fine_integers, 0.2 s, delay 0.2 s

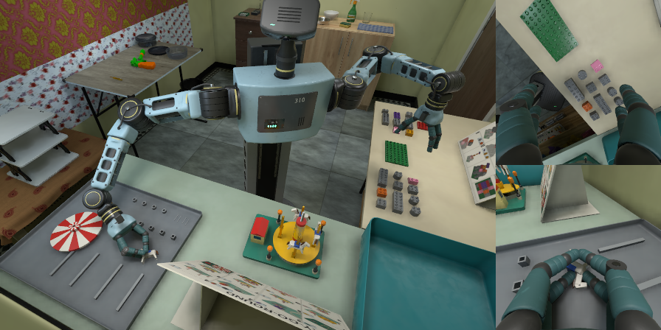R 383 -508 812, 65 59 -48, 67 -74 0, 0, tips 19 -5 131, 19 6 131, -19 12 130, -19 -12 131. L 168 504 978, 0 -1 -100, 92 39 0, 112, tips 19 66 131, 19 -66 131, -19 -66 131, -19 66 131. Base. Camera 838 -254 1575, -72 12 -69, 16 99 1
38304,-50834,81216,-22671,-8696,-13421,0,1863,-471,13095,1857,571,13125,-1857,1244,13027,-1857,-1168,13081,16828,50412,97756,17281,26147,-51,11170,1856,6604,13107,1857,-6613,13102,-1857,-6612,13102,-1857,6609,13103,0,0,0

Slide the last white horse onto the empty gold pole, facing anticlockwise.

38358,-50908,82578,-22669,-8690,-13417,9,1863,820,12456,1857,-1402,11985,-1857,-502,12172,-1857,603,12186,16813,50435,97750,17284,26151,-56,11170,1856,6611,13104,1857,-6611,13103,-1857,-6611,13103,-1857,6615,13101,-6,-20,-2
